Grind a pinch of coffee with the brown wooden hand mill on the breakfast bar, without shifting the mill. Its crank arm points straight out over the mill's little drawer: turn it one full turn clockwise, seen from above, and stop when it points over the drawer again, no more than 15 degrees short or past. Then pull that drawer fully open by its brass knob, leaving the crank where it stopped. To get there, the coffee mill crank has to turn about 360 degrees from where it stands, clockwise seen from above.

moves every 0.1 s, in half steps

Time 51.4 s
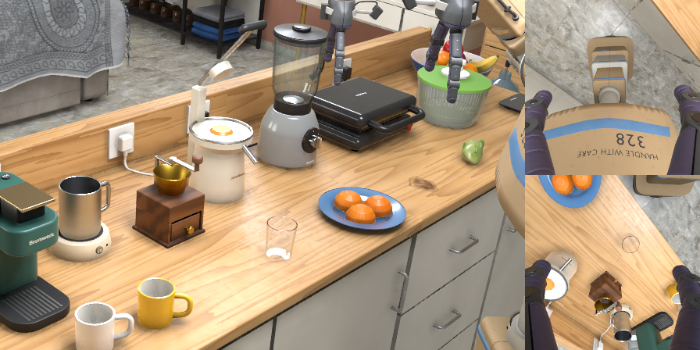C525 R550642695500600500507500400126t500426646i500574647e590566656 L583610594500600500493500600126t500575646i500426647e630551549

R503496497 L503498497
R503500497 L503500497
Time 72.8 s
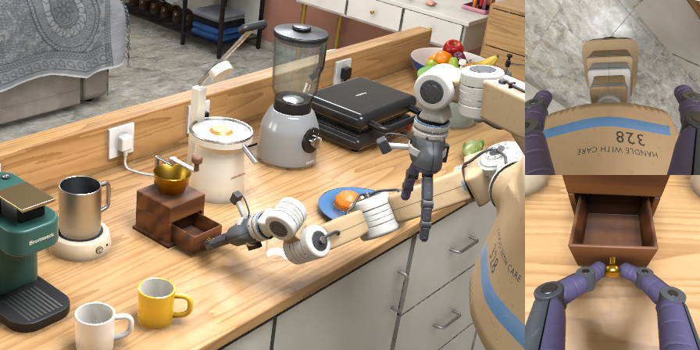C525 R495741671439560553566500576012t500486646i500514647e582715670 L583672594500600500493500600126t500575646i500426647e631612546

R505494496t500504499i500495498
R507494496t500499500i500501500
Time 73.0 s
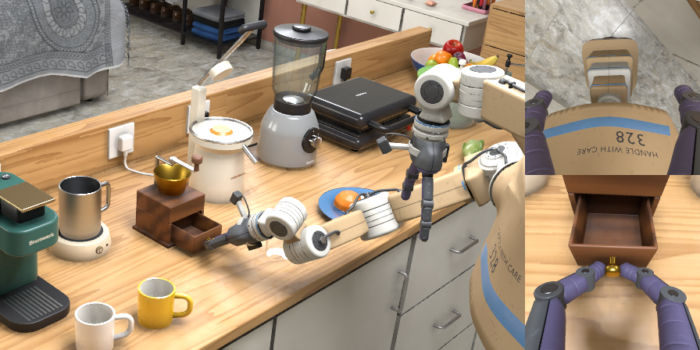C525 R495741671440560553566500575013t500485647i500515647e582715670 L583672594500600500493500600126t500575646i500426647e631612546

Rt500497500i500503500
Rt500495500i500505500
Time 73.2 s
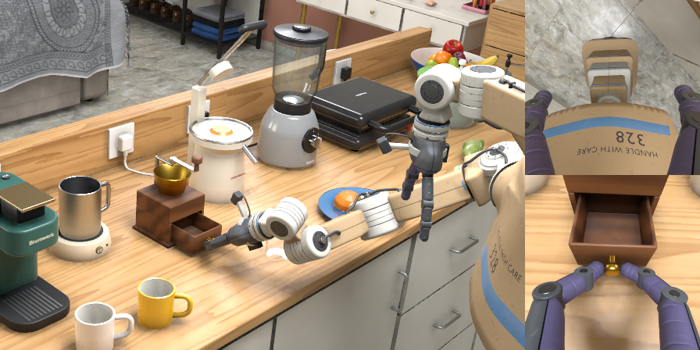C525 R496741671440560553566500576016t500483647i500516647e582715670 L583672594500600500493500600126t500575646i500426647e631612546

Rt500490499i500511499
Rt500492499i500508500
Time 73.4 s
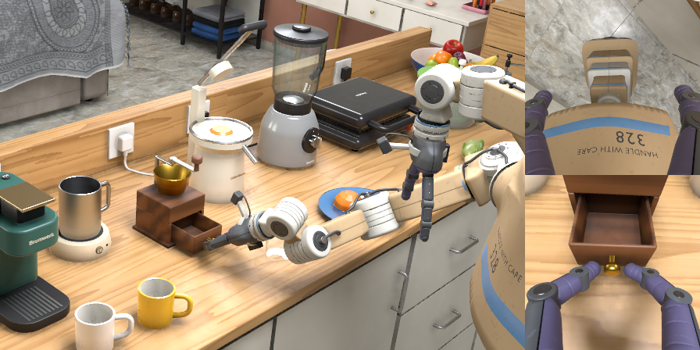C525 R496741670440560553566500575028t500477646i500522646e582715670 L584672594500600500493500600126t500575646i500426647e631612546

hold
Rt500499500
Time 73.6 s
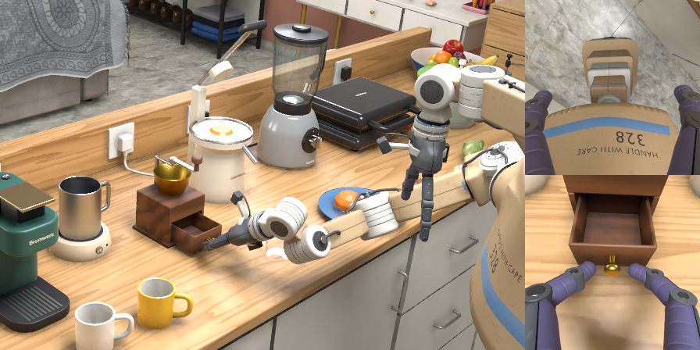C525 R496741671440560553566500575034t500474646i500525647e582715670 L583672594500600500493500600126t500575646i500426647e631612546

R503496497
hold
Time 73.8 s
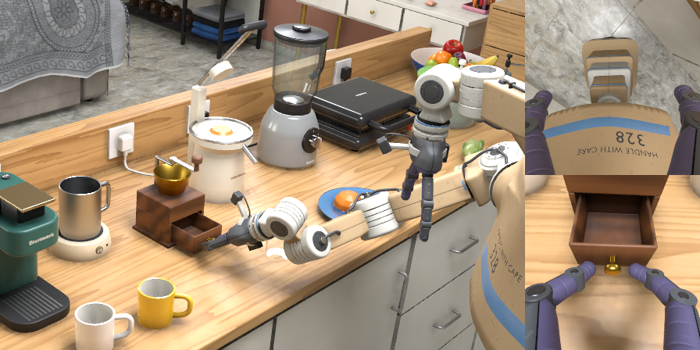C525 R496741670440560553566500575034t500474646i500525647e582715670 L583672594500600500493500600126t500575646i500426647e631612546

hold
R507494496
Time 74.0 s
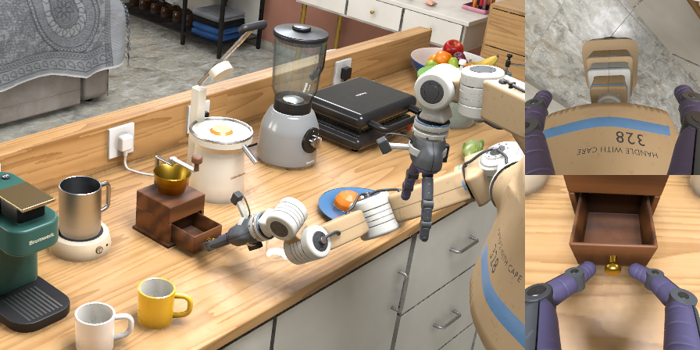C525 R496741670440560553566500575034t500474646i500525647e582715670 L583672594500600500493500600126t500575646i500426647e631612546

R512484490
R517472485
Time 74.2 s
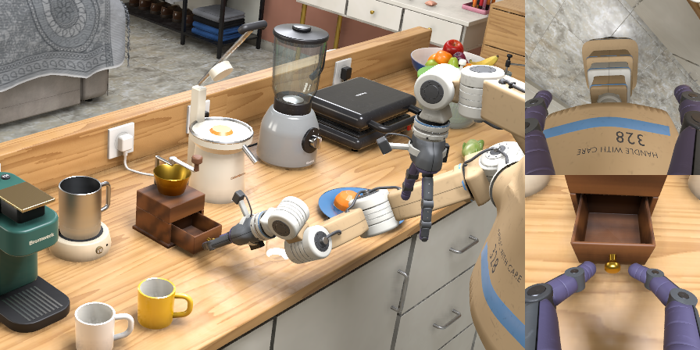C525 R497739669439560553566500576034t500474646i500525647e581714671 L583672594500600500493500600126t500575646i500426647e631612546

R522456481500492500500e489468534
R524440483500486500500e492462552
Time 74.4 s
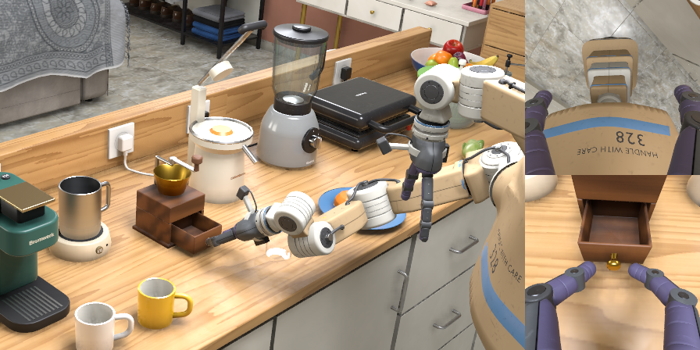C525 R499735667437559550563500578034t500474646i500525647e580711674 L583672594500600500493500600126t500575646i500426647e631612546

R525430485499480498500
R521428488499476498500
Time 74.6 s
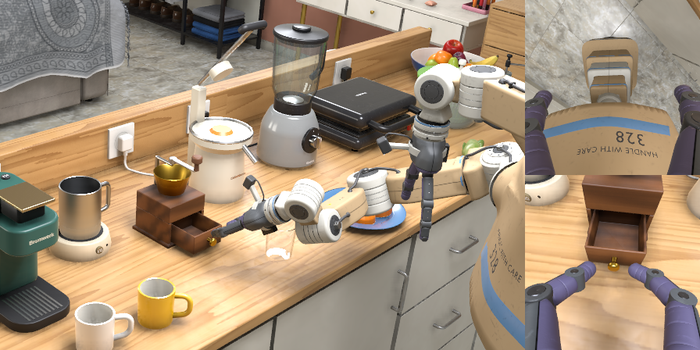C525 R501727666434560545556500583034t500474646i500525647e579706680 L584672594500600500493500600126t500575646i500426647e631612546

R514436490500480500500
R509452493500486500500
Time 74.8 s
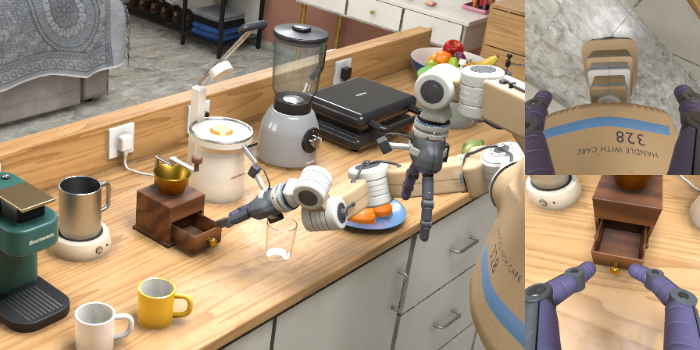C525 R502722665431560541551500586034t500474646i500525647e579703684 L584672594500600500493500600126t500575646i500426647e631612546

R505474496500492500500
R504488499
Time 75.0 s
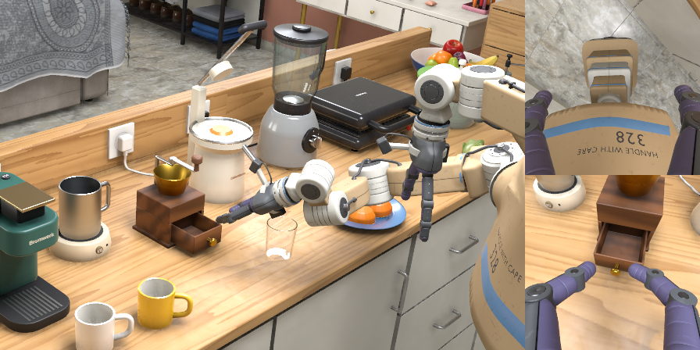C525 R502720665430560539549500587034t500474646i500525647e579703685 L583672594500600500493500600126t500575646i500426647e631612546

hold
R503496497
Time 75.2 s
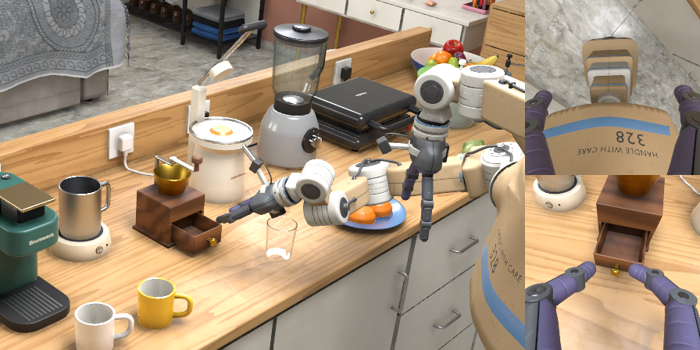C525 R502720665430560539549500587034t500474646i500525647e579703686 L583672594500600500493500600126t500575646i500426647e631612546

hold
hold
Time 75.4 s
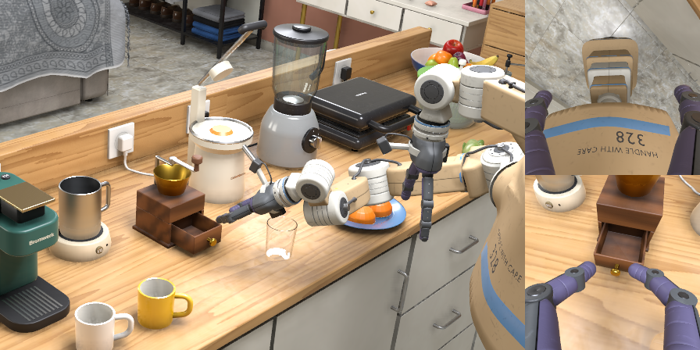C525 R502720665430560539549500587034t500474646i500525647e579703685 L583672594500600500493500600126t500575646i500426647e631612546

hold
R503496495
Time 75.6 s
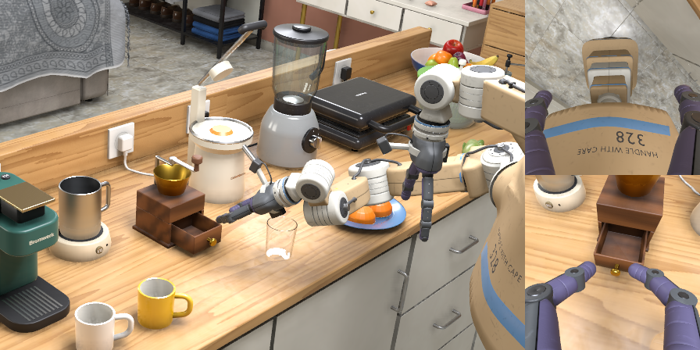C525 R502720665430560539549500587034t500474646i500525647e579703685 L583672594500600500493500600126t500575646i500426647e631612546

hold
hold
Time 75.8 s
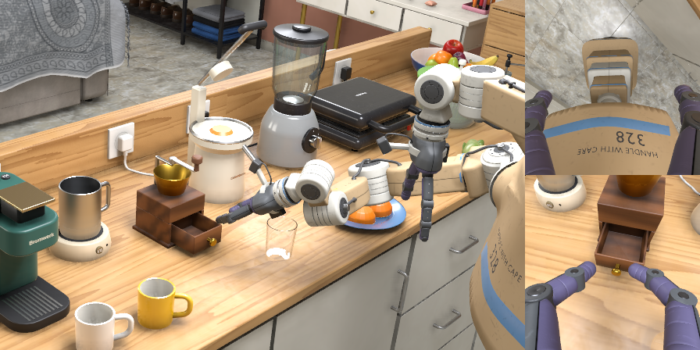C525 R502720665430560539549500587034t500474646i500525647e579703685 L583672594500600500493500600126t500575646i500426647e631612546

hold
hold
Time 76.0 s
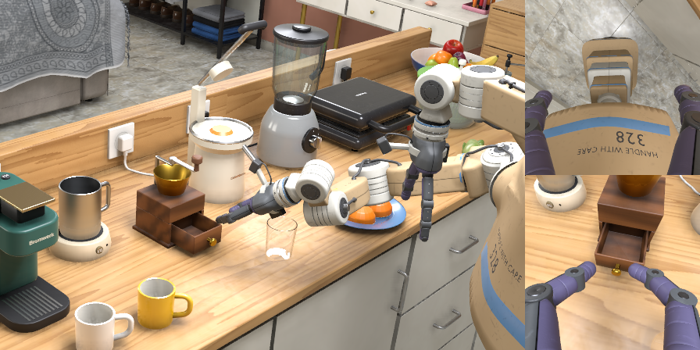C525 R502720665430560539549500587034t500474646i500525647e579703685 L583672594500600500493500600126t500575646i500426647e631612546

hold
hold
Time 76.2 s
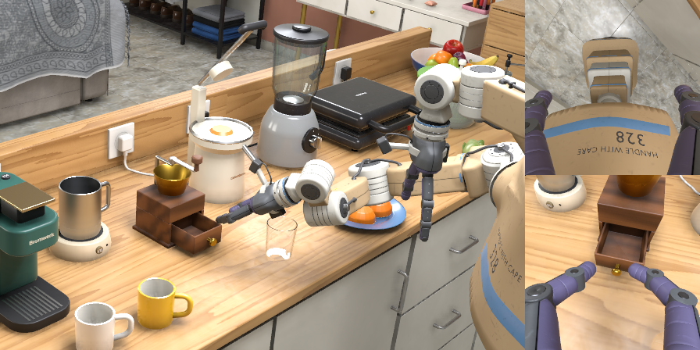C525 R502720665430560539549500587034t500474646i500525647e579703685 L583672594500600500493500600126t500575646i500426647e631612546

hold
hold
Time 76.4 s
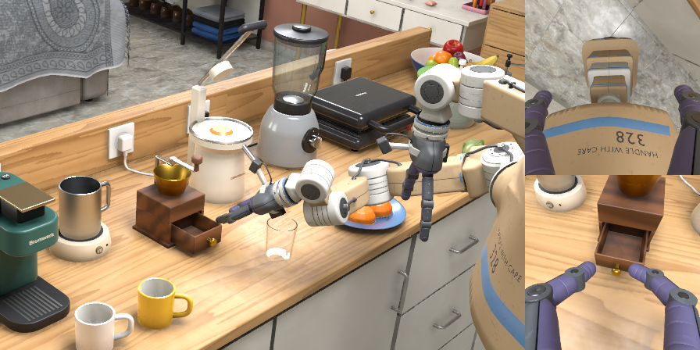C525 R502720665430560539549500587034t500474646i500525647e579703685 L583672594500600500493500600126t500575646i500426647e631612546

hold
hold
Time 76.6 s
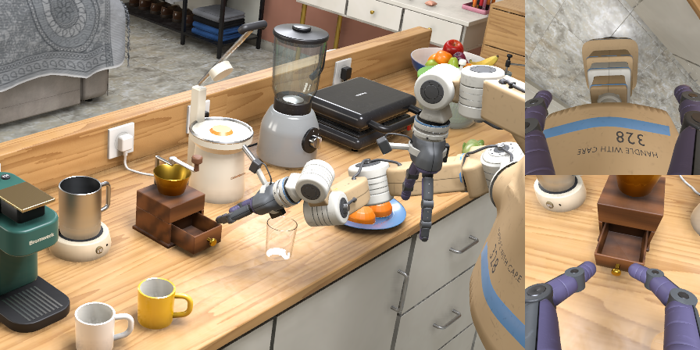C525 R502720665430560539549500587034t500474646i500525647e579703685 L583672594500600500493500600126t500575646i500426647e631612546

hold
hold
